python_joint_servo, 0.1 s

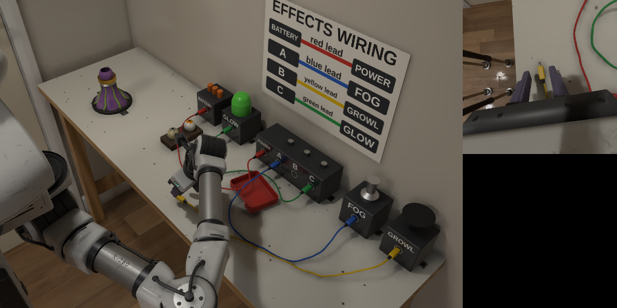R joints 79 86 -84 132 -67 76 -48, 571 24 53, -8 49 -87, 99 16 0, 34. Torso joints 505. Base. Camera 130 -705 923, 48 57 -67, 76 -65 -1
arm.servo_j([1.386, 1.500, -1.474, 2.298, -1.177, 1.332, -0.842])
arm.gripper.move(0.034)
torso.move(0.505)
base.move(0.000, 0.000, 0.000)

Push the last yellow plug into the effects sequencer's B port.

arm.servo_j([1.388, 1.489, -1.497, 2.299, -1.198, 1.324, -0.848])
arm.gripper.move(0.020)
